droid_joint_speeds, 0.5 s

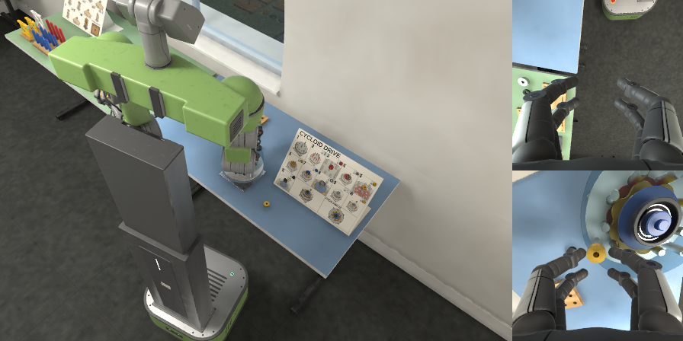R joints -22 11 35 41 147 104 18, 528 -15 141, 0 0 -100, -87 48 0, 32, tips 18 -24 146, 18 24 147, -18 23 147, -18 -24 147. L joints 58 -27 87 57 113 156 51, 281 519 350, 1 0 -100, -100 6 -1, 56, tips 19 36 146, 18 -36 146, -18 -36 146, -18 36 146. Torso joints 847. Base. Camera -586 -561 1462, 57 26 -78, 45 -89 4

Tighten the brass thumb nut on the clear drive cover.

[-0.02, -0.28, 0.42, -0.19, 0.03, -0.05, -2.18, 0.75, 0.000, 0.000, 0.000, 0.000, 0.000, 0.000, 0.000, 0.000, 0.000, 0.000, 0.000, 0.000, 0.00, 0.00, 0.00, 0.00, 0.00, 0.00, 0.00, 0.55, 0.000, 0.000, 0.000, 0.000, 0.000, 0.000, 0.000, 0.000, 0.000, 0.000, 0.000, 0.000, 0.000, 0.000, 0.000, 0.000]
